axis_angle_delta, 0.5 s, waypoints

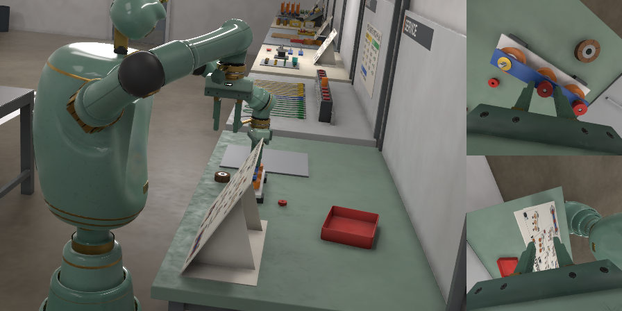R 384 -237 378, 0 0 -100, -100 4 0, 36. L 451 379 107, 0 0 -100, -31 95 0, 39. Base. Camera 489 -1731 769, -5 95 -30, 99 8 9

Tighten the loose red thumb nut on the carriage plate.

right position: 0.0 0.0 0.0
left position: 0.0 -0.1 0.0; rotation: 0.00 0.00 1.00 43.0; gripper: 1.9
base: 0.0 0.0 0.0
